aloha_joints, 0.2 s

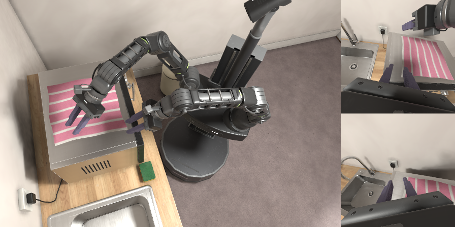R joints -118 -17 -107 68 -54 62 19, 632 -464 423, 70 -26 -67, -33 -95 2, 34. L joints -51 40 0 53 -7 59 -5, 518 -286 402, 39 -58 -72, -81 -58 3, 34. Torso joints 587. Camera 848 -48 1322, -44 -12 -89, -45 89 10
[-0.888, 0.700, -0.001, 0.922, -0.130, 1.025, -0.084, 0.31, -2.054, -0.297, -1.863, 1.182, -0.946, 1.080, 0.334, 0.31, 0.587]

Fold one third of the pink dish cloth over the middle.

[-0.877, 0.732, 0.035, 0.958, -0.119, 0.909, -0.146, 0.31, -2.146, -0.401, -1.948, 1.132, -1.074, 1.034, 0.402, 0.31, 0.587]
